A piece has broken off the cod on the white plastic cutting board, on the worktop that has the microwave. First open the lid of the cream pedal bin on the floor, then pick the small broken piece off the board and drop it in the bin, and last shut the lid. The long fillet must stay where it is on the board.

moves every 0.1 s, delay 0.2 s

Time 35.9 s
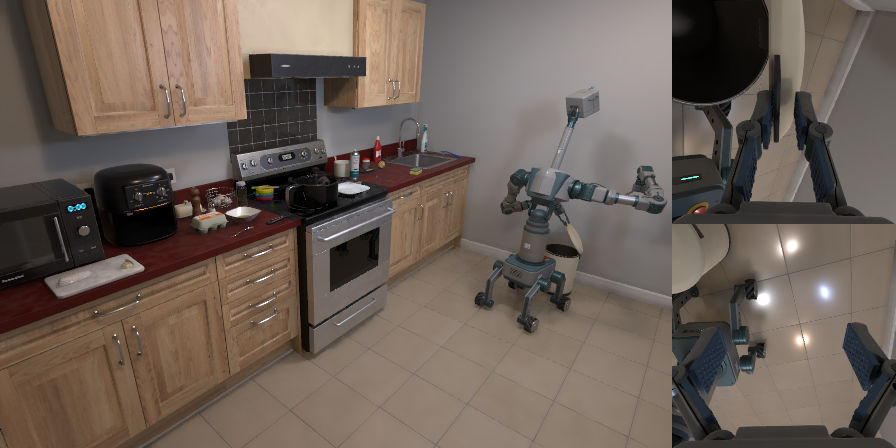C521 R998704869500600500558500418096e972683801 L941767947551582474573443462018e844750984

L522488489504500507500
L519490490504500507500
L517491491503500506500
L515492492503500505500
L512494493503500504500
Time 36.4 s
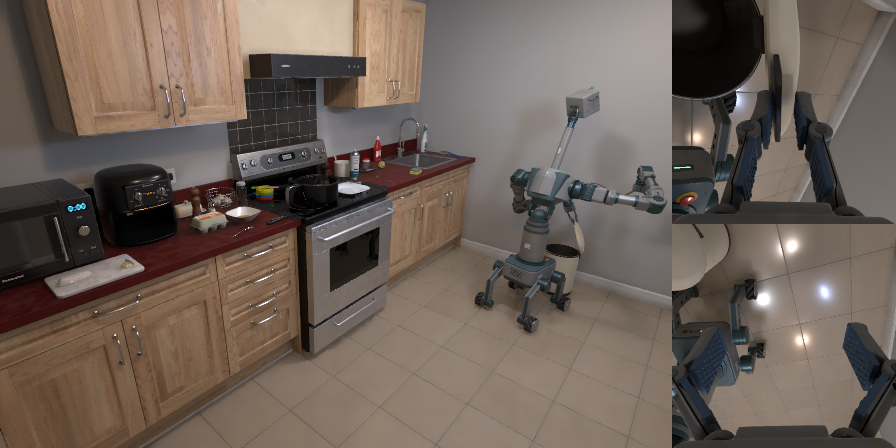C521 R998705869500600500558500418096e972683801 L952762941539590480579456458018e865745979

L507496496
hold
hold
hold
hold
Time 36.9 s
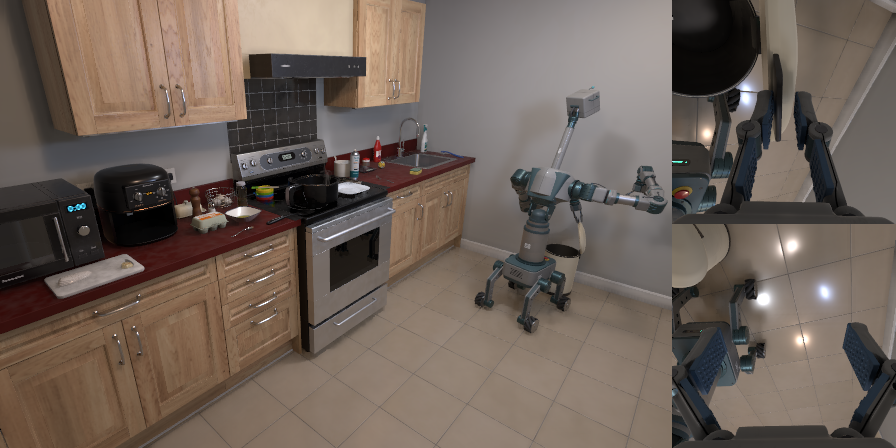C521 R998705869500600500558500418096e972683801 L957760939535592483581461457018e871743977

hold
L498499501
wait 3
L500498500500500501500
L502498499
L504497498501500501500
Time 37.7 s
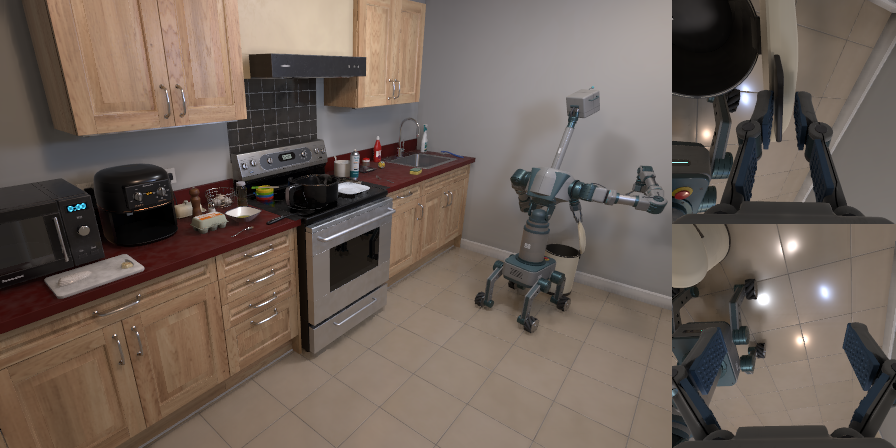C521 R998705869500600500558500418096e972683801 L957761939535592482581461457018e871743977

L504498497501500501500
L504498497501500502500
L499499500500500500500
L497499501
hold
